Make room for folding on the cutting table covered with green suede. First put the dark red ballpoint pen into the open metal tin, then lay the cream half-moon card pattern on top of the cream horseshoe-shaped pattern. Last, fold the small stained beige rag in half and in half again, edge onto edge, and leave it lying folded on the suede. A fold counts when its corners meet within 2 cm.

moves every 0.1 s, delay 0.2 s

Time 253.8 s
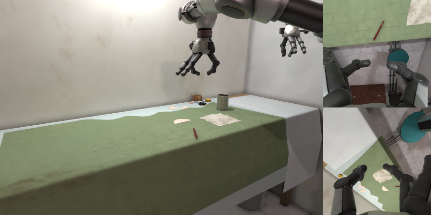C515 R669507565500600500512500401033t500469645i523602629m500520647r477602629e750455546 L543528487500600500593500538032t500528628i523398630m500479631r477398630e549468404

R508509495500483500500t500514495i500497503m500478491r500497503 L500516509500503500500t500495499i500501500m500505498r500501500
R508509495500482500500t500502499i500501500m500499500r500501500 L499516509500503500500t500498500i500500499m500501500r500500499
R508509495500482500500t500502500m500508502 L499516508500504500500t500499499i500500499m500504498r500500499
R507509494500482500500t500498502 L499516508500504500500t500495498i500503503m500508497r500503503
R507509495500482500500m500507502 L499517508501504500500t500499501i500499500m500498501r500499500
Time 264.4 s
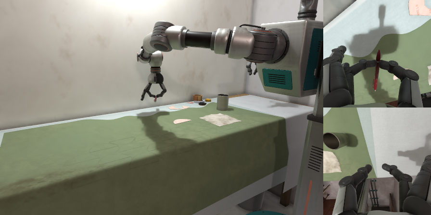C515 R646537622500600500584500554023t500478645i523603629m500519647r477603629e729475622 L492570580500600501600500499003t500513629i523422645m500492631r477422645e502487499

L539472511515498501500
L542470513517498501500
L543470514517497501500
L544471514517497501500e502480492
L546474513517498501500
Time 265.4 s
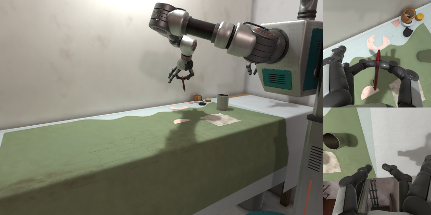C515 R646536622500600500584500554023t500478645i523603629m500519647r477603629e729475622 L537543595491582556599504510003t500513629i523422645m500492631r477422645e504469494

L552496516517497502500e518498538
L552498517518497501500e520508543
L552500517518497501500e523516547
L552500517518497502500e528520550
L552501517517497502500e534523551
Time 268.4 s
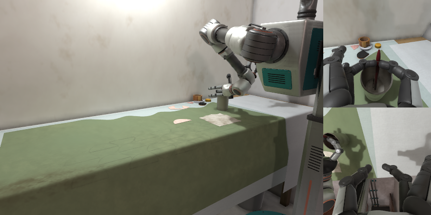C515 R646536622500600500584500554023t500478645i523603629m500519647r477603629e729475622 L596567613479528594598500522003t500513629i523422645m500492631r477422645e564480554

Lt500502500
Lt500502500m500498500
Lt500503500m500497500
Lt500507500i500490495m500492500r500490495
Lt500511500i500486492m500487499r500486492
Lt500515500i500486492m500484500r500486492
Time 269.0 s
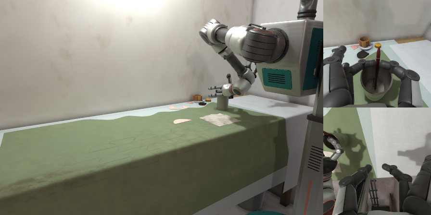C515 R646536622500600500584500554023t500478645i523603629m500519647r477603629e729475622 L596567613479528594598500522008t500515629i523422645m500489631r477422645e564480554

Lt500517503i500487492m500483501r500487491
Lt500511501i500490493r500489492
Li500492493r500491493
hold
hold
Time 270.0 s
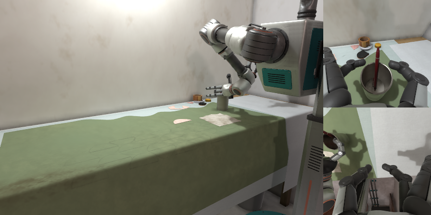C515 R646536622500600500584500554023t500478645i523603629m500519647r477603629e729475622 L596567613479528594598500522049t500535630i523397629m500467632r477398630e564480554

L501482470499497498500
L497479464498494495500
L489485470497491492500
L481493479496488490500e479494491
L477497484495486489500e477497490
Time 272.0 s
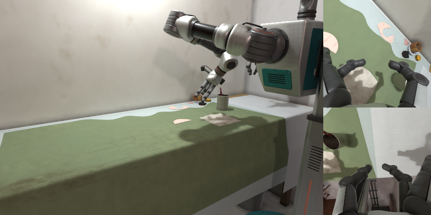C515 R646536622500600500584500554023t500478645i523603629m500519647r477603629e730475622 L558559572457578545533467588049t500535630i523398629m500467632r477398630e515474519

L480508487495487489500
L480510486495487489500
L481512485495487489500
L482513485495487489500
L482513486494487489500
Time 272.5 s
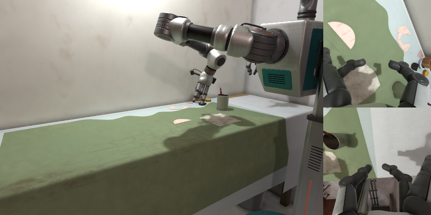C515 R646536622500600500584500554023t500478645i523603629m500519647r477603629e730475622 L547564564465590527503472596049t500535630i523398629m500467632r477398630e505479504

L482515486494487489500
L483516486495487489500e490511476
L483516485495487489500
L483515485495487489500
L483516485495487489500
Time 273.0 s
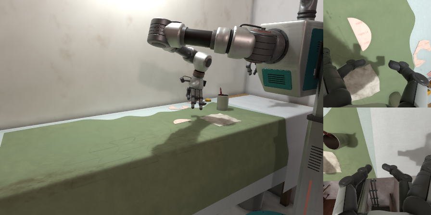C515 R646536622500600500584500554023t500478645i523603629m500519647r477603629e729475622 L538572556481597511474484595049t500535630i523398629m500467632r477398630e499486490

L484516486495488489500
L485515487496489490500
L488511490497491493500
L492507493498494495500
hold
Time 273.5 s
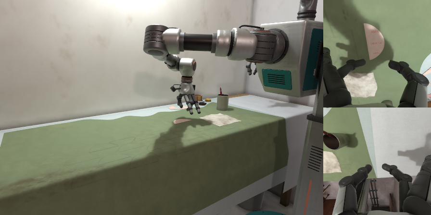C515 R646536622500600500584500554023t500478645i523603629m500519647r477603629e729475622 L531580549497600501453497588049t500535630i523398629m500467632r477398630e496493480

L499501499
hold
hold
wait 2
L498510500
L496520499
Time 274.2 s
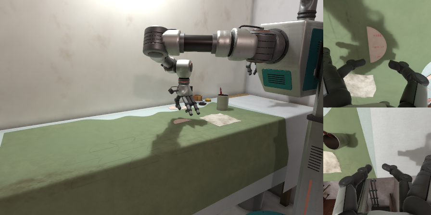C515 R646536622500600500584500554023t500478645i523603629m500519647r477603629e729475622 L529581547500600500450500587049t500535630i523398629m500467632r477398630e496494477

L497521499
L498517499
L499515499e501503505
L500512500
L501506500
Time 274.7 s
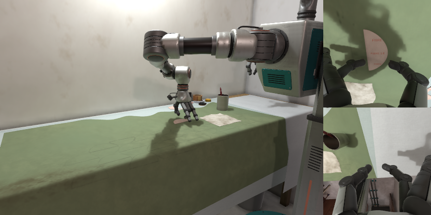C515 R646536622500600500584500554023t500478645i523603629m500519647r477603629e729475622 L528591547500600500450500587049t500535630i523398629m500467632r477398630e496498479

hold
hold
L500500500
L500501500
L500504500
L501506499
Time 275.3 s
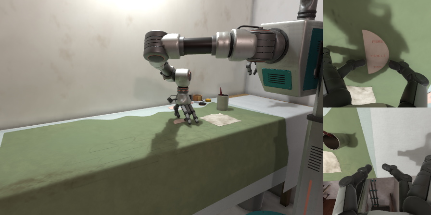C515 R646536622500600500584500554023t500478645i523603629m500519647r477603629e729475622 L528593547500600500450500587049t500535630i523398629m500467632r477398630e496499479

L501507499
L500506500
hold
hold
hold
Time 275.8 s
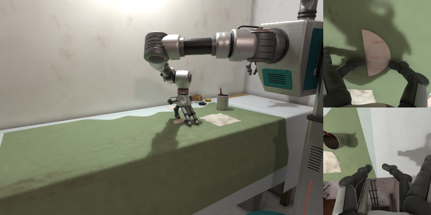C515 R646536622500600500584500554023t500478645i523603629m500519647r477603629e729475622 L529595547500600500450500587050t500534630i523398629m500467631r477398630e496500480

Lt500495500m500505500
Lt500498500i500501501m500504499
Lt500496499i500503503m500508498r500505504
Lt500496500i500506505m500508498r500506505
L500503499t500497499i500506505m500505498r500506505
Li500506505m500505499r500506505
Li500506505r500506505
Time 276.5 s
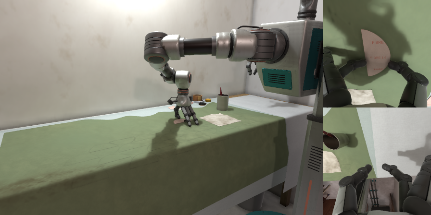C515 R646536622500600500584500554023t500478645i523603629m500519647r477603629e729475622 L529595547500600500450500587045t500533629i523400631m500470630r477400631e496500480

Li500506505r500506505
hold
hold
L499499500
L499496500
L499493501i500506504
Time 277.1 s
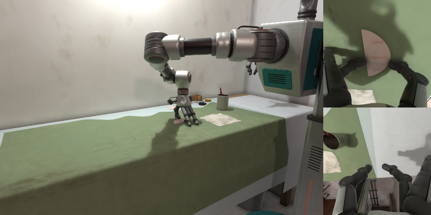C515 R646536622500600500584500554023t500478645i523603629m500519647r477603629e729475622 L529595546501600499450501587045t500533629i523401633m500470630r477401632e496500480

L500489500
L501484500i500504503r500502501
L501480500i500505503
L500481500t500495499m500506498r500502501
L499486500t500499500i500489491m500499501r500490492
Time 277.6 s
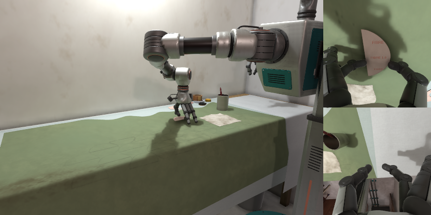C515 R646536622500600500584500554023t500478645i523603629m500519647r477603629e729475622 L529589546500600500450500587041t500531629i523408638m500473630r477407637e496497477

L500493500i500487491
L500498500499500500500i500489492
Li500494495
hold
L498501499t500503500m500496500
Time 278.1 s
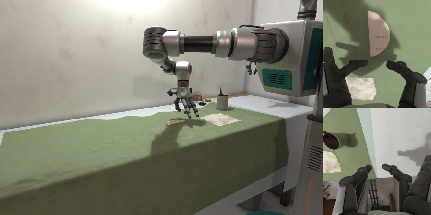C515 R646536622500600500584500554023t500478645i523603629m500519647r477603629e729475622 L528584546500600500450500587039t500530629i523399631m500473630r477398630e496495477

L491504495500499500500t500505502m500494502
L485507492
L483509491501498500500
L484510492
L489511494
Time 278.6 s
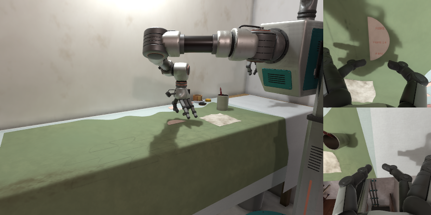C515 R646536622500600500584500554023t500478645i523603629m500519647r477603629e729475622 L524586544500600500449500586048t500534630i523397629m500468632r477398629e495497472

L493511497
L496511499
L497510499
hold
hold
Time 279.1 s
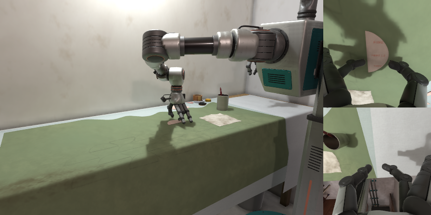C515 R646536622500600500584500554023t500478645i523603629m500519647r477603629e729475622 L519592542500600500448500586050t500534630i523397629m500467632r477398629e495499470

L500500500
hold
L500501500
L500503500
L500506500
L500507500
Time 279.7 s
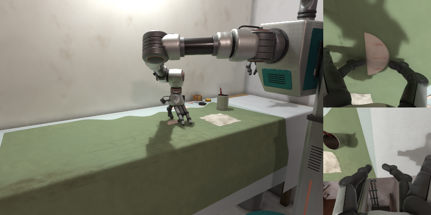C515 R646536622500600500584500554023t500478645i523603629m500519647r477603629e729475622 L519593542500600500448500586050t500534630i523397629m500467632r477398629e495500470

L500506500
L500504500
hold
hold
Lt500498499m500502500
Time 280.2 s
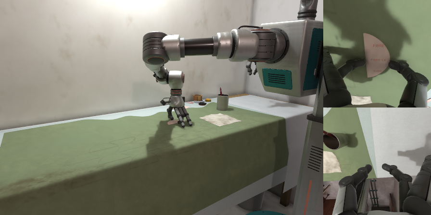C515 R646536622500600500584500554023t500478645i523603629m500519647r477603629e729475622 L519595542500600500448500586050t500534630i523397629m500467631r477398629e495501471

Lt500499500
Lt500497500i500502502m500505499r500502502
Lt500496499i500506505m500508498r500505505
Lt500495499m500508498r500506505
Lt500497499i500506505m500505499r500507505
Li500506505r500506505
Li500506505r500506505
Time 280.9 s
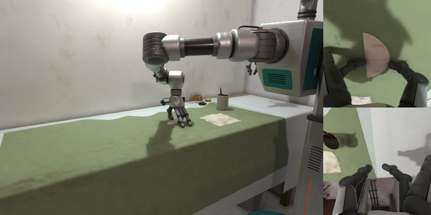C515 R646536622500600500584500554023t500478645i523603629m500519647r477603629e729475622 L519595542500600500448500586046t500533629i523400631m500469630r477400631e495501471

Li500506505r500506505
hold
L499500500
L499496500
L499494501
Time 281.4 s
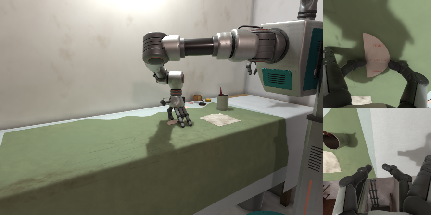C515 R646536622500600500584500554023t500478645i523603629m500519647r477603629e729475622 L519595542501600499448501586046t500533629i523401632m500469631r477401632e495501471

L500492500
L500487500r500502502
L500482500
L500481500r500501500e499490497
L500483500
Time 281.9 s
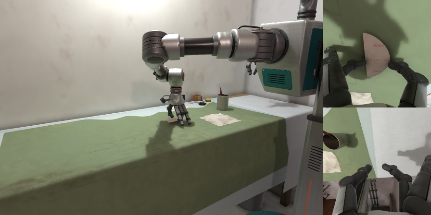C515 R646536622500600500584500554023t500478645i523603629m500519647r477603629e729475622 L519590542500600500448500586046t500533629i523406636m500469631r477406636e495498469

L500489500
hold
L500499500
hold
L500500501
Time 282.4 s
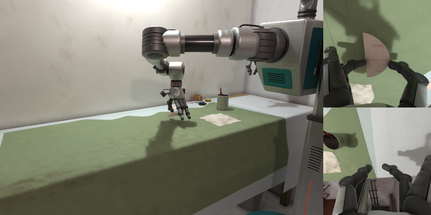C515 R646536622500600500584500554023t500478645i523603629m500519647r477603629e729475622 L519584542500600500448500586046t500533629i523406636m500469631r477411640e495496468

L502499510499500500500
L504497522
L506495536499500499500
L507494547499500499500
L508494552498500499500
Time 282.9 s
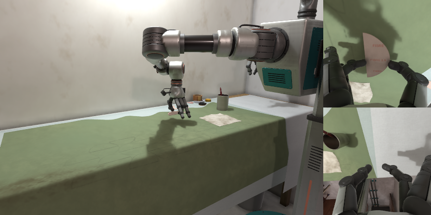C515 R646536622500600500584500554023t500478645i523603629m500519647r477603629e729475622 L520583548500600499448501586046t500533629i523406636m500469631r477411640e496496477

Re500500499 L509495554e514499553
L509497554499500499500
L509499554499500499500
L509502554499500500500
L509504553499500500500
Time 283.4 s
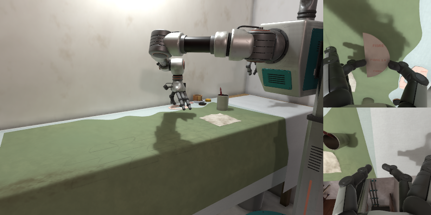C515 R646536622500600500584500554023t500478645i523603629m500519647r477603629e729475622 L524580577503600495448505585046t500533629i523406636m500469631r477411640e504497506

L509505554499500499500
L508506554
L508506552500500500500
L508506548499500500500
L506512535
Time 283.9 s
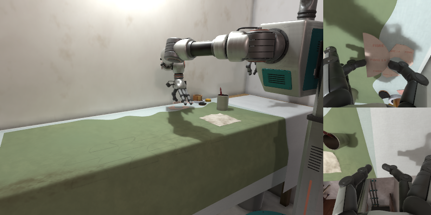C515 R646536622500600500584500554023t500478645i523603629m500519647r477603629e729475622 L529582607505600492448510585046t500533629i523406636m500469631r477411640e524505533

L503519521
L500520509
L499518502
L498514500
L499511500
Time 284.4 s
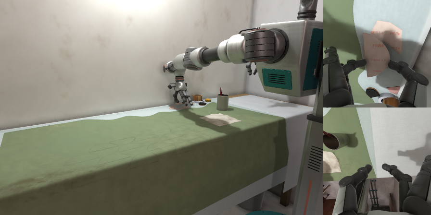C515 R646536622500600500584500554023t500478645i523603629m500519647r477603629e729475622 L531590620506599491448511585046t500533629i523406636m500469631r477411640e542515545

L500506500
hold
hold
Lr500496497
Lt500499500m500502500r500498499
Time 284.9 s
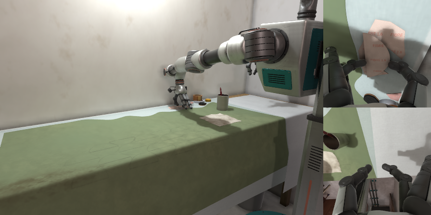C515 R646536622500600500584500554023t500478645i523603629m500519647r477603629e729475622 L531594620505599491448510585046t500533629i523406636m500469631r477411640e543516546

Lt500500501m500499500r500499500
Lt500501502
Lt500502502m500498501
Lt500502502
Lt500501501i500497498m500497503r500494496
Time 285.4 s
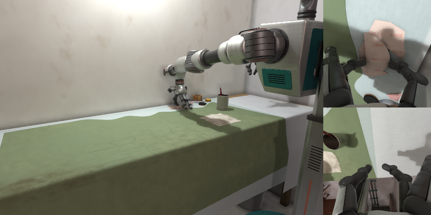C515 R646536622500600500584500554023t500478645i523603629m500519647r477603629e729475622 L531594620505600491448510585047t500534630i523406636m500469631r477412641e543516546

Li500494495m500498502
Lr500489492
Lt500501500r500493495
Li500496496
Lr500496496
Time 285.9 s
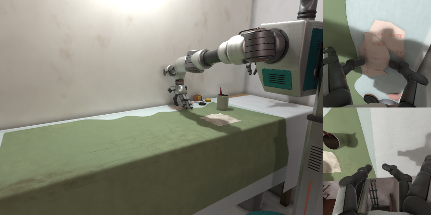C515 R646536622500600500584500554023t500478645i523603629m500519647r477603629e729475622 L531594620505600491448510585051t500535632i523403634m500466633r477407637e543516546

Li500496496r500495495
L500493500
L500483500i500495495
L502473495r500498499
L505466487501500500500
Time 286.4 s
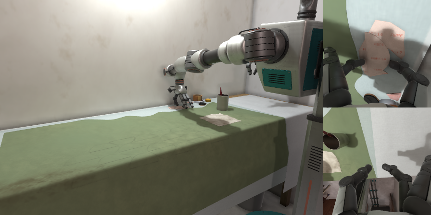C515 R646536622500600500584500554023t500478645i523603629m500519647r477603629e729475622 L531592620505600491448510585052t500536631i523403634m500466633r477399630e541514545

L509468476502500501500
L514474466502500501500
Re500499500 L516478461503500501500e462472466
L517479461503500501500e469473467
L516480463502500500500
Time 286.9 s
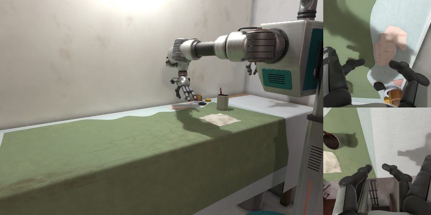C515 R646536622500600500584500554023t500478645i523603629m500519647r477603629e729475622 L536576608502600495448505585052t500536632i523402633m500466633r477397629e520498529

L515482466501500500500
L511486474501500500500
L507491482500500500500
L504495491
L502499497
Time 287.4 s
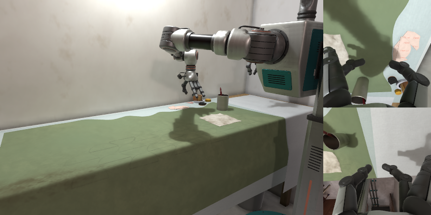C515 R646536622500600500584500554023t500478645i523603629m500519647r477603629e729475622 L544567591500600501448499585052t500536632i523402633m500466633r477397629e511489517

hold
L500500500500500500500
hold
Li500496496
Lt500503503m500497503
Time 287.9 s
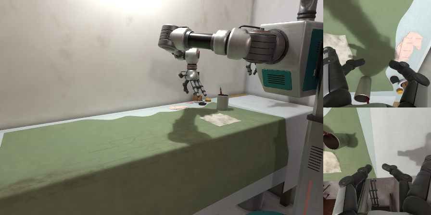C515 R646536622500600500584500554023t500478645i523603629m500519647r477603629e729475622 L544566590500600500448500585052t500536632i523402633m500466633r477397629e510489516

Lt500513510m500486510
Lt500528514m500472513
Lt500533511i500493494m500468510
Lt500524505m500480504
Lt500515500i500496496m500487500
